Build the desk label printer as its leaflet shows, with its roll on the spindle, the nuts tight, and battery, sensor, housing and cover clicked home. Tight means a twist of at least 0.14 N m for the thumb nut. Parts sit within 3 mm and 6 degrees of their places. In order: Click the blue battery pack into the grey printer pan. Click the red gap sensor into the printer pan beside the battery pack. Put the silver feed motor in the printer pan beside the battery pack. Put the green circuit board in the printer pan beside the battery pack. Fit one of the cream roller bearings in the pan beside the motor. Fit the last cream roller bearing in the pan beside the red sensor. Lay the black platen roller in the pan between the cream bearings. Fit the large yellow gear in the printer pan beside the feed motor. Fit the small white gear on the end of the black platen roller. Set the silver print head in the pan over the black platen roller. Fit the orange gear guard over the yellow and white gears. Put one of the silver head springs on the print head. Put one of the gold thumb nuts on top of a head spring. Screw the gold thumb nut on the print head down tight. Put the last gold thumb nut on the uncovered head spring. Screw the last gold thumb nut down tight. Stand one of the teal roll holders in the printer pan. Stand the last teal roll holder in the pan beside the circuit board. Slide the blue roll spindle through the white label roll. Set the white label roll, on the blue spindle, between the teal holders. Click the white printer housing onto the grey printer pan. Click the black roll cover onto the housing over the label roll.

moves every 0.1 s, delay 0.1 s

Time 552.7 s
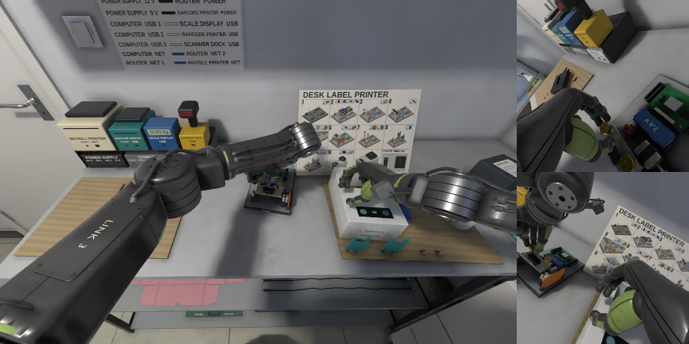C544 R557601340473593523492474596029t515525625i523569625m506569625r490540566l478539559e631553256 L503618364497600501592503462022t515472624i524435625m507435625r490460566l479461559e465564310 E500543

L498499498500528500500t500495500i500501500m500499499
L498499498500543500500t500496500m500499499e455494509
L499499498500550500500t500500499i500501500m500502500
L499499498500553500500t500496498i499504499m500506499r500500499l500500499
L498499499500554500500t500491497i499506498m499508498r500500497l500500498e446494498
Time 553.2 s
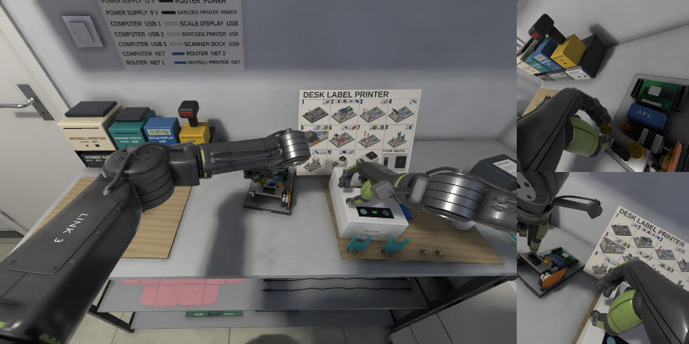C544 R557601340473593523492474596029t515525625i523569625m506569625r490540566l478539559e632553256 L504618364498600502569503428015t515466625i524437626m507435625r490460566l479461559e449562313 E500543

L498499499499554499500t501488496i499507498m499508497l501500497
L499499498499555499500i499505498r500500497e454495492
L499499499500553499500t500488496r500500497l501499497e464493492
L499498499500545499500t499489497e474490493
L499498499500539499500r500500497l500500498
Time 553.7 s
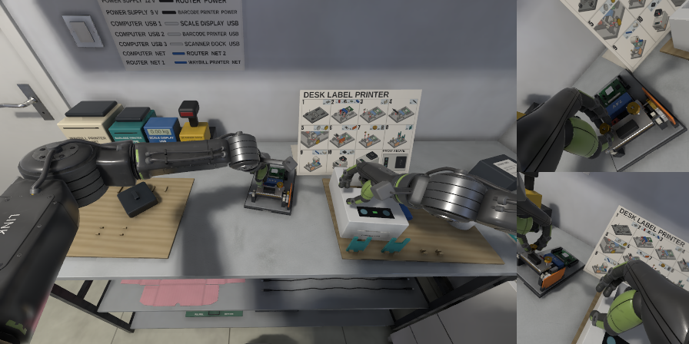C544 R558601340473593523492474596029t515525625i523569625m506569625r490540566l478539559e632553256 L503618363500600502464501407012t516466624i523439625m506438625r491460562l479461556e424558310 E500543

L500498500500536499500r500500497l500500498
L500499500500534499500
L499499500501533499500
L499498500501533500500i500503499r499499498l500499498
L500498501500536500500e519523503
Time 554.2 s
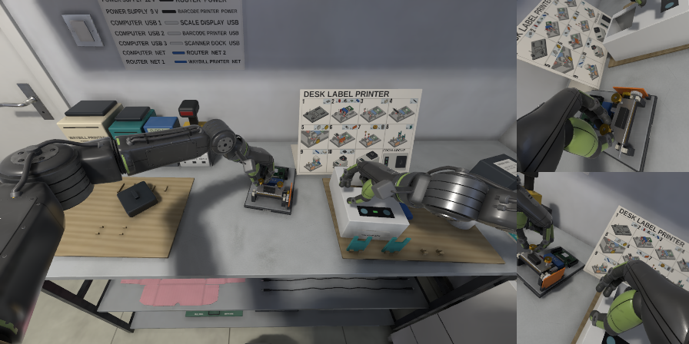C544 R558600340473593523492474596029t515525625i523569625m506569625r490540566l478539559e632553256 L503618363502600501413502450012t516467624i523440624m506439625r491460558l479460553e420559309 E500543

L500498501500540500500e531528504
L500499500500538499500t497488496m501504498r500498499l500499499
L501499498500523499500
L501499498500508500500
hold
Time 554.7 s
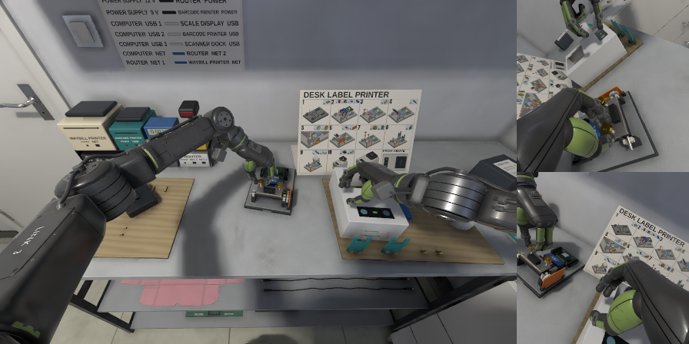C544 R558601340473593523492474596029t515525625i523569625m506569625r490540566l478539559e632553256 L503618364503600500400503509012t516467624i524440624m506440625r490458556l478459551e432569311 E500543

hold
L500499499500501500500t499491498i500502500m500503499r500499500
L500499500500499500500t500498500i500501500m500501500r500499500
L499499500500484501500t500501500i500499500m500499500r500501500
L499499499499467501500t500503500i500496500m500496500r500501500
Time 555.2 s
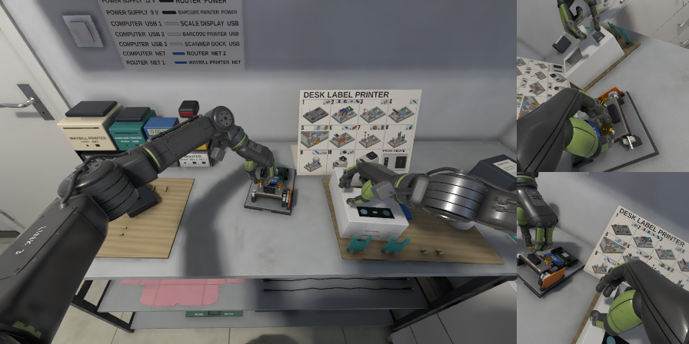C544 R558601340473593523492474596029t515525625i523569625m506569625r490540566l478539559e632553256 L503618364503600500401503510013t516468625i524440625m507440625r490457556l478458551e433569311 E500543

L499500498499460501500
L499500497500461500500t500502500e478497494
L499499497501462499500i499500500m500498500r500500501l500500501
L499499498500462500500i500499500r500500503l500501503
L500498499500461500500r500501504l501503504
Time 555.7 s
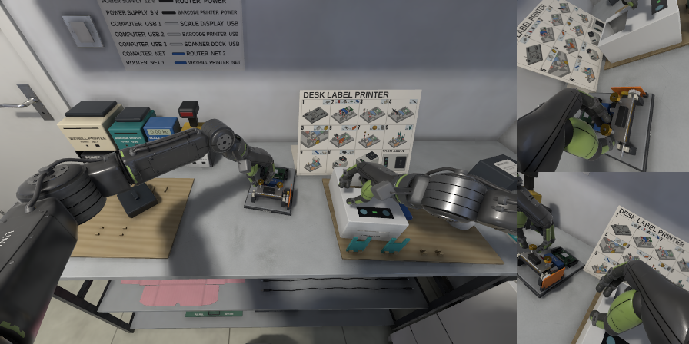C544 R558601339473593523492474596029t515525625i523569625m506569625r490540566l478539559e632553256 L503618364502600501416502445021t515471625i524436625m507436625r490458556l478459551e420568308 E500543

L501499499500460500500r500501507l501502505
L500499499500456500500i500499500l500501503
L499499499500449500500r500501504l500500502
L500499499500445500500r500500502l500500502
L500499500500444500500r500500502
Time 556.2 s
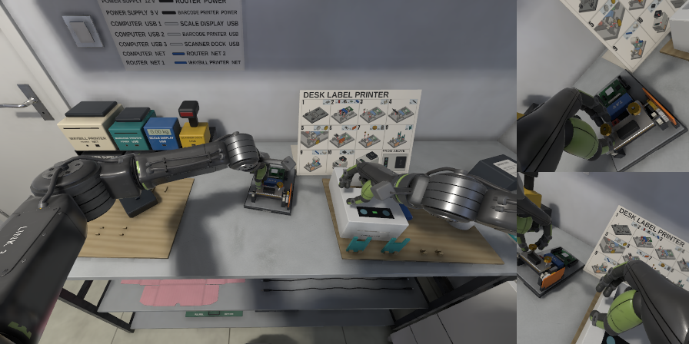C544 R558601340473593523492474596029t515525625i523569625m506569625r490540566l478539559e632553256 L503618364500600502472502404022t515472625i524435625m507435625r490459564l478461556e427568310 E500543

L500499499500445501500l500500502
L500500498499445501500e560500502
L500500498499447501500e559486500
L500500498499451501500e556481496
L499499499499460501500t501494499i500503500m499505500
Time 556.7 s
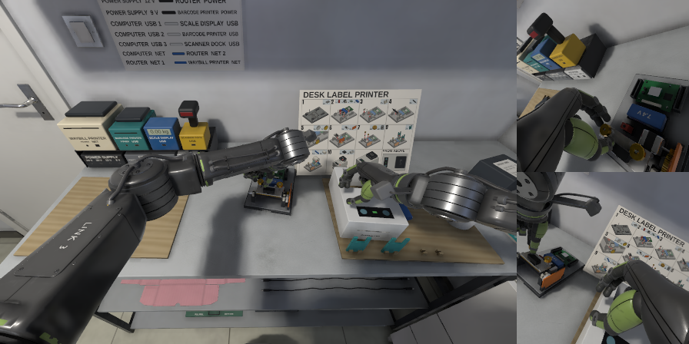C544 R558601340473593523492474596029t515525625i523569625m506569625r490540566l478539559e632553256 L503618365499600502575503434022t514471625i524435625m507435625r490460566l478461559e455567312 E500543

L499499499500478500500t501494499
L498499498500500500500t500495500i500503501m500505500
L498499498500523500500t500497500i500503500m500500499e475498506
L498499498500538500500t500502500i500504500
L498499498500546500500i500506500
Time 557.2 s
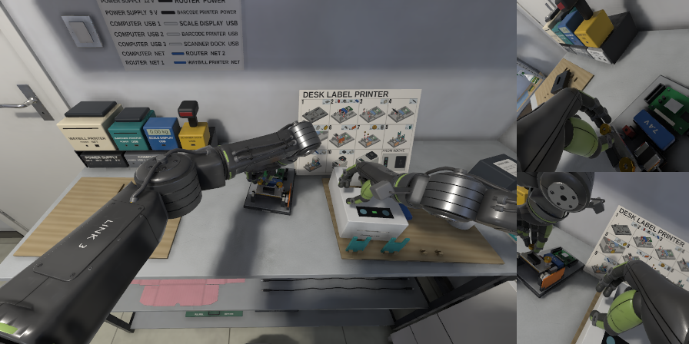C544 R557601339473593523492474596029t515525625i523569625m506569625r490540566l478539559e631553256 L503618365498600502588503452015t516467625i524438626m506437626r490460566l478461559e461565311 E500543

L498499498500552500500t499498499i499500500e448493504
L499499498500554500500t500492498i499501499m500503499r500500499
L498499498500555500500t500487497i499502498m500505499r500500497l501499498e449494496
L498499499500555499500t500486496i499506498m500506498
L497499500500554499500t499488497r500500497l501499497e459496491
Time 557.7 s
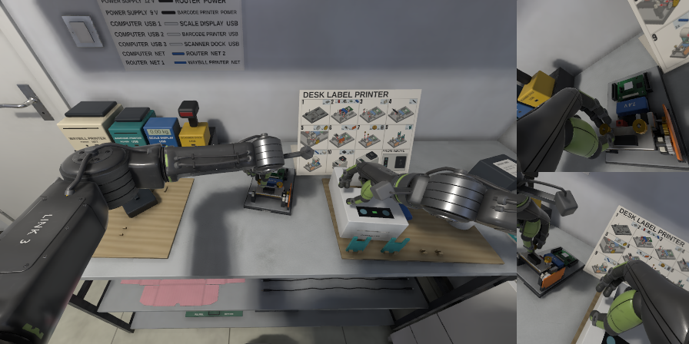C544 R558601340473593523492474596029t515525625i523569625m506569625r490540566l478539559e632553256 L503618364499600502510502401012t517466624i523440625m506437625r490460565l479461559e434561312 E500543

L497499500500548499500r500500497e471489493
L498499501500540499500m500506498l500500498
L498499501500536499500t498490496r499500497l500500498
L498499501500535499500l500500498
L498499502500534499500r500500497l500499498
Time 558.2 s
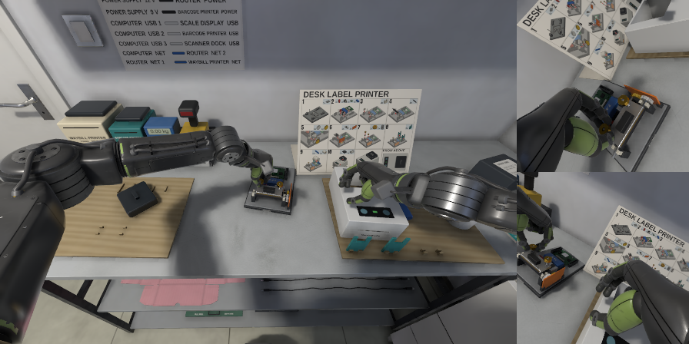C544 R558601340473593523492474596029t515525625i523569625m506569625r490540566l478539559e632553256 L503618363501600501431501427011t517465624i523441625m506438625r490460561l479460555e420558309 E500543

L499498502500533499500
L499498502500534500500t497489497r500499498l500499498
L499498502500538500500e527525503
L499499502500540499500t497490497i500503499m500504498
L499499501500529498500t499496499i500501500m500501500
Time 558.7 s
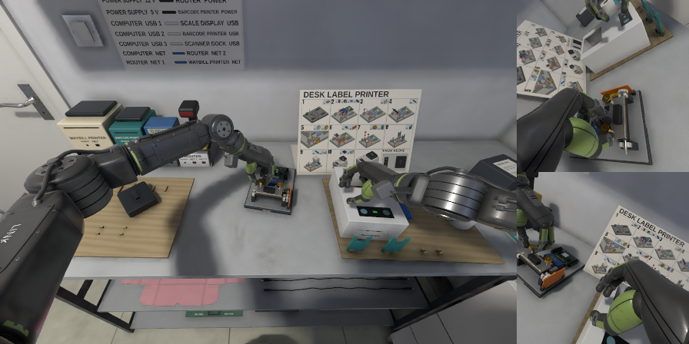C544 R558601340473593523492474596029t515525625i523569625m506569625r490540566l478539559e632553256 L503618364501600500401501486012t517466624i523441625m506438625r490459557l478459552e426567310 E500543

L500499501t500501500i500499500m500499500r500501501l500500501
L500499501500489500500t500503500i499497500m500497500
L499499500500469500500t499503500i499497500m500496500
L499499499500460500500i500498500m500498500
L499499498500461499500
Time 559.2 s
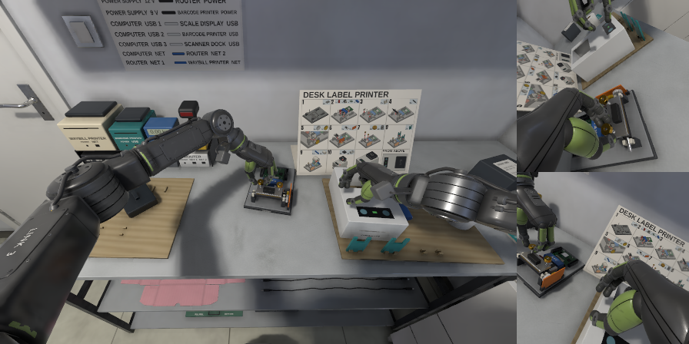C544 R558601340473593523492474596029t515525625i523569625m506569625r490540566l478539559e632553256 L503618364501600501401502489018t518469624i523437625m506436625r490460558l478459553e427569310 E500543

L500499497500463499500e485495496
L501499497499463499500
L500499499499463500500i500499500r500500501l501501501
L500498499500462500500t498502500i500498500r500500503l501502503
L500498499500459500500m500499500r500500504l500500503
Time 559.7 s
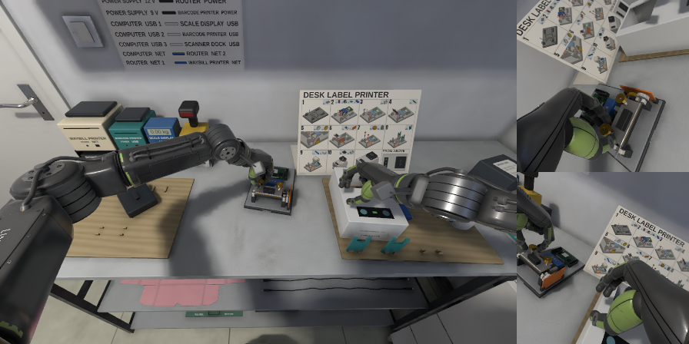C544 R558601340473593523492474596029t515525625i523569625m506569625r490540566l478539559e632553256 L503619364501600501432501427019t518470624i523437625m506435625r490460558l478459553e419566308 E500543

L500499500500453500500t498502500r500501503l500500503
L500499500500447500500r500500502l500500503
L500499499500444500500r500500502l500500502
L500499499500444501500r500500502l500500502e555502507
L500499499500445501500r500500502
